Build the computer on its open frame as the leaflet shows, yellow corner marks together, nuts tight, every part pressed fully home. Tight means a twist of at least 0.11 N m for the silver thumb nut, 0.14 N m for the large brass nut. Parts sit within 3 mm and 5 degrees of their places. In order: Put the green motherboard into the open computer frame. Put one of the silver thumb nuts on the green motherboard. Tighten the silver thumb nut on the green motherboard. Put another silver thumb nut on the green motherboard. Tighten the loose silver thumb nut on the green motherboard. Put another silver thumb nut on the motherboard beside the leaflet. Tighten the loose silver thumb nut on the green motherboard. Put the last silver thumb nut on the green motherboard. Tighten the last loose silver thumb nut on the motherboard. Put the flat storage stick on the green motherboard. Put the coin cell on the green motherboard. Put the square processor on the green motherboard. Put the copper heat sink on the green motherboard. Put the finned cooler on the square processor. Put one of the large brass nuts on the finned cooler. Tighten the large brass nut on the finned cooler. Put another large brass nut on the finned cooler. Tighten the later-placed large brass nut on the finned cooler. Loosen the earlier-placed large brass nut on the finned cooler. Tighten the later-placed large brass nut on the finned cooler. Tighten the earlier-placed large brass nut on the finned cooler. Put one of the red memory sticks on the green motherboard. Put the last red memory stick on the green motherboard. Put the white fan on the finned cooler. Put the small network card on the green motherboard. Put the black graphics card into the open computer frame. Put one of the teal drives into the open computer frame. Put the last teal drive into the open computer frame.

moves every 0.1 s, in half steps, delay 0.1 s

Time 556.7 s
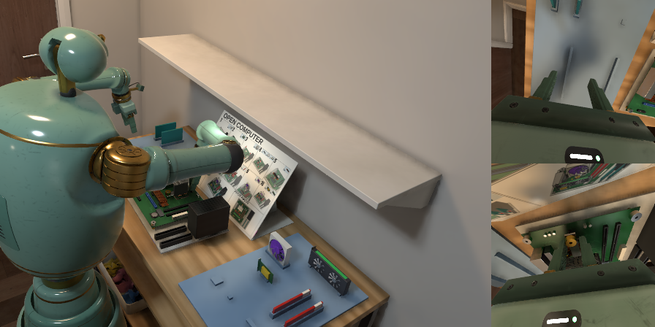C532 R476726566472594483557502418025e506654507 L412707625517598512560499420059e331664605

R517498504
R517498506
R517500504
R510500504
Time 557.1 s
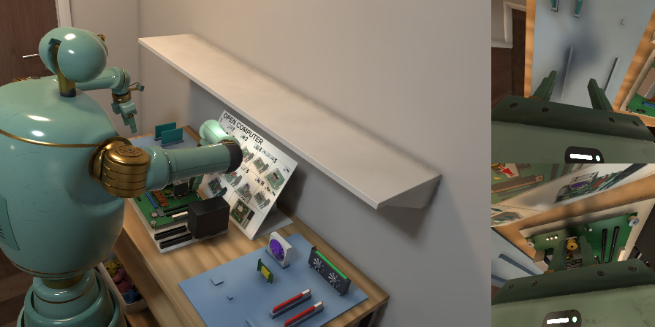C532 R479726567471594483556502417025e505655508 L412707625517598512560499420059e331664605

R502500506
R495500509
R491498510
R491498506
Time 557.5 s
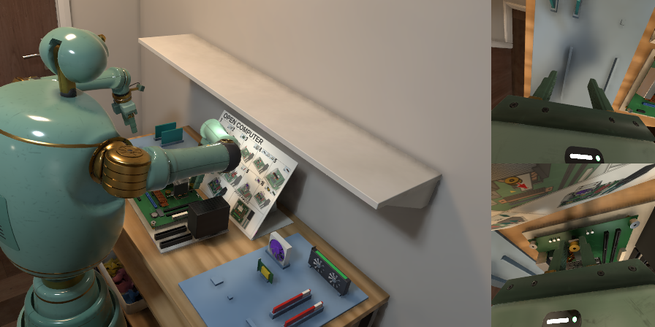C532 R479726569472594483556502417024e504655509 L413707625517598512560499420059e331664605

R491498499
R485498495
R483500494
R483500494
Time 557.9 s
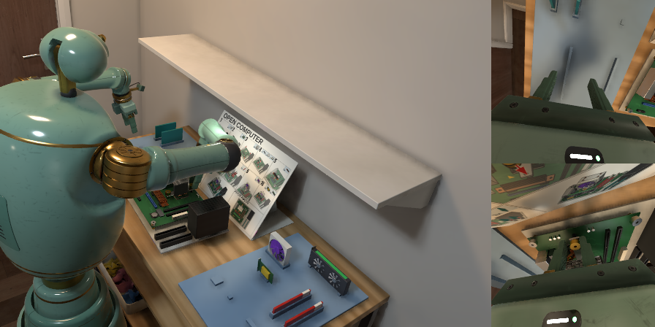C532 R478726568473595483557501418025e504655510 L413707625517598512560499420059e331664605

R483500494
R488498492
R496498491
R504500490
